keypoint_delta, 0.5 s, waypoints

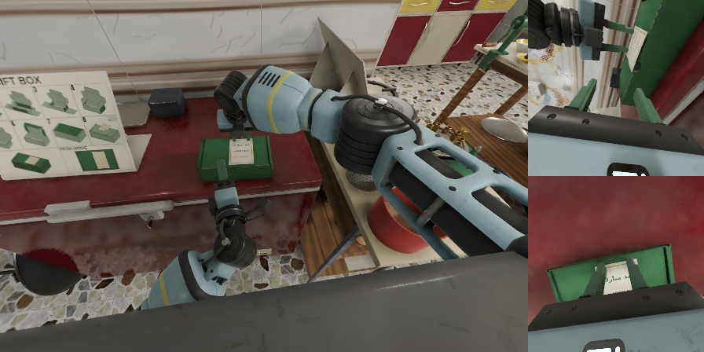R -76 439 507, -3 94 34, 100 0 8, 36. L -110 421 335, -26 4 97, 0 100 -4, 66. Base. Head -8 52. Camera 521, 0 79 62, 100 0 0

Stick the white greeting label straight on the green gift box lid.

R500506501497500500506500500 L432490480515546501516459507 B500500500
